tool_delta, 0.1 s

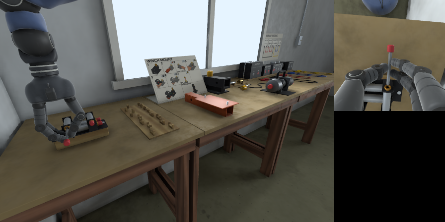R -326 225 411, 0 100 -1, -85 0 -53, 2, tips 0 -13 176, 15 12 177, -15 11 178. Camera 311, -2 37 93, 100 5 0

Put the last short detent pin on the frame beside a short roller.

R488500499500500500498t500520490i500484493m500484493
